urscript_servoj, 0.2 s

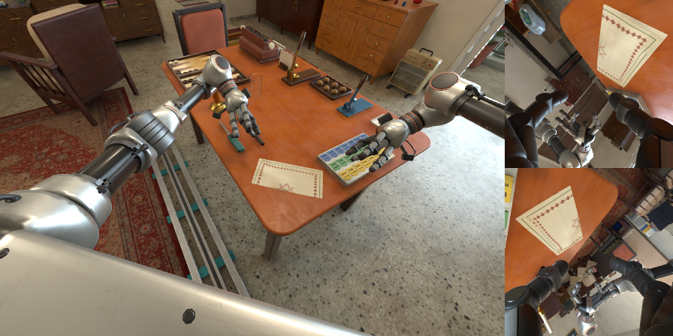R joints 83 39 -88 74 140 -83 -137, 597 -178 169, -38 72 -58, -84 0 54, 48, tips 0 -33 145, 23 102 129, 0 33 146, -23 102 129. L joints 66 18 -48 34 -80 111 26, 624 142 168, -47 -67 -58, 81 -8 -58, 48, tips 0 33 145, 23 -102 129, 0 -33 147, -23 -103 129. Torso joints 618. Base. Head 14 52. Camera 124 20 621, 60 15 -79, 25 -97 0
servoj([1.4504, 0.6877, -1.5279, 1.2860, 2.4398, -1.4416, -2.3957]) # right
rq_move(157) # right
set_thumb([0.000, -0.033, 0.145]) # right
set_index([0.023, 0.102, 0.129]) # right
set_middle([0.000, 0.033, 0.146]) # right
set_ring([-0.023, 0.102, 0.129]) # right
servoj([1.1441, 0.3222, -0.8317, 0.5954, -1.3906, 1.9399, 0.4575]) # left
rq_move(158) # left
set_thumb([0.000, 0.033, 0.145]) # left
set_index([0.023, -0.102, 0.129]) # left
set_middle([0.000, -0.033, 0.147]) # left
set_ring([-0.023, -0.103, 0.129]) # left
set_torso([0.618])
set_base([0.000, 0.000, 0.0000])
set_head([0.2521, 0.9026])

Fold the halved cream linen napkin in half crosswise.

servoj([1.4543, 0.8311, -1.5538, 1.5345, 2.3699, -1.2756, -2.4276]) # right
rq_move(135) # right
set_thumb([0.000, -0.039, 0.145]) # right
set_middle([0.000, 0.038, 0.146]) # right
servoj([1.1729, 0.2812, -0.8812, 0.5715, -1.4404, 1.9502, 0.3050]) # left
rq_move(88) # left
set_thumb([0.000, 0.053, 0.145]) # left
set_middle([0.000, -0.052, 0.147]) # left
set_ring([-0.023, -0.103, 0.130]) # left
set_torso([0.619])
set_base([0.000, 0.000, 0.0002])
